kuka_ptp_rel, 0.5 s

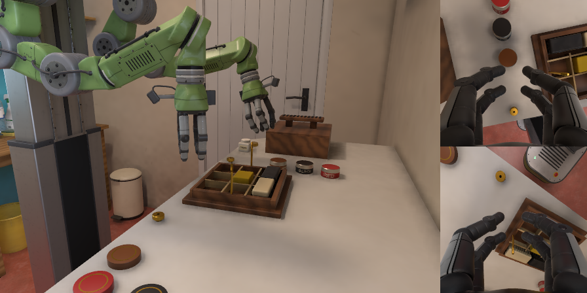R joints -7 -26 83 56 119 149 3, 462 -152 144, 0 0 -100, -55 84 0, 26, tips 19 -21 147, 18 20 147, -18 21 146, -18 -21 147. L joints 8 -36 96 45 41 -102 104, 535 217 137, 35 -12 -93, -19 -98 6, 25, tips 18 20 147, 18 -21 146, -18 -20 146, -18 20 147. Torso joints 835. Base. Camera 763 -740 333, -36 90 -26, 93 37 0

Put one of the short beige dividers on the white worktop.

R: PTP_REL {A1 -10.29, A2 9.91, A3 -10.21, A4 0.99, A5 -1.84, A6 2.26, A7 28.44}
R: GRIP(26.2)
L: PTP_REL {A1 -4.55, A2 12.13, A3 0.20, A4 -12.26, A5 2.62, A6 -19.05, A7 23.51}
L: GRIP(25.5)
SET_torso({t1 6.3})
